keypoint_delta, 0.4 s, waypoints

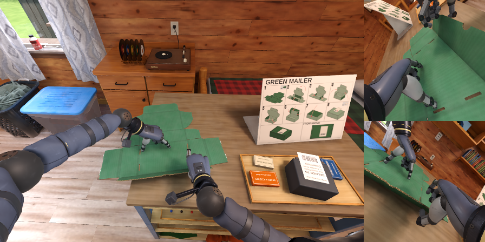R 34 588 320, -6 91 41, -14 -41 90, 30, tips 16 16 107, 16 78 108, 6 43 75, -10 41 66, -21 39 59. L -116 620 434, 0 100 1, -99 0 -15, 73, tips 16 14 122, 16 -106 123, 7 -43 74, -10 -40 66, -22 -39 59. Base. Head -12 46. Camera 632, 0 72 70, 100 0 0

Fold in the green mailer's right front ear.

R500502506501502496499498504t500500500i500500500m500500500r500500500l501500499 L502520501508498499478503494t500495502i500499501m500500500r500500499l500500500 B499500500
